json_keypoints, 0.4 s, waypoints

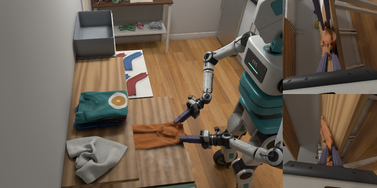R 513 -43 792, 85 43 -31, -34 0 -94, 15. L 513 87 791, 85 -42 -31, -34 0 -94, 15. Base. Camera 896 1024 2006, -11 -74 -66, -99 15 0
{"right": {"points": [410.8, -94.0, 829.0, 518.9, -43.0, 808.6, 507.0, -43.0, 775.6]}, "left": {"points": [410.5, 137.5, 827.6, 507.1, 87.1, 774.3, 519.1, 87.3, 807.4]}, "base": [0.0, 0.0, 0.000]}

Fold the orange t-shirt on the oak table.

{"right": {"points": [409.2, -93.8, 821.1, 515.2, -42.8, 794.8, 507.5, -42.8, 773.6]}, "left": {"points": [408.7, 136.9, 820.1, 507.3, 86.6, 772.2, 515.3, 86.7, 794.4]}, "base": [0.2, 0.0, 0.000]}
